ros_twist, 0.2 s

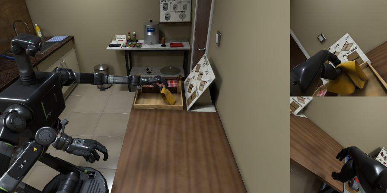R 416 -272 183, 34 3 -94, 94 8 34, 47, tips 15 15 125, 24 78 126, 7 78 126, -10 40 66, -21 39 59. L 683 427 122, 73 5 -68, -68 -5 -73, 0, tips 16 -42 123, 23 -56 125, 6 -56 124, -10 -43 56, -22 -42 51. Base. Camera 695 -802 833, -11 84 -54, 99 10 -4

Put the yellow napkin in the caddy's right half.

right_twist: {linear: {x: -0.002, y: 0.000, z: 0.001}, angular: {x: 0.00, y: 0.00, z: 0.00}}
right_gripper: {position: 0.047}
right_thumb: {thumb_x: 0.000, thumb_y: 0.000, thumb_z: 0.000}
right_index: {index_x: 0.000, index_y: 0.000, index_z: 0.000}
right_middle: {middle_x: 0.000, middle_y: 0.000, middle_z: 0.000}
right_ring: {ring_x: 0.000, ring_y: 0.000, ring_z: 0.000}
right_little: {little_x: 0.000, little_y: 0.000, little_z: 0.000}
left_twist: {linear: {x: -0.049, y: 0.002, z: -0.031}, angular: {x: 0.02, y: 0.04, z: 0.00}}
left_gripper: {position: 0.000}
left_thumb: {thumb_x: 0.000, thumb_y: 0.000, thumb_z: 0.000}
left_index: {index_x: 0.000, index_y: 0.000, index_z: 0.000}
left_middle: {middle_x: 0.000, middle_y: 0.000, middle_z: 0.000}
left_ring: {ring_x: 0.000, ring_y: 0.000, ring_z: 0.000}
left_little: {little_x: 0.000, little_y: 0.000, little_z: 0.000}
cmd_vel: {linear: {x: 0.000, y: 0.000}, angular: {z: 0.00}}
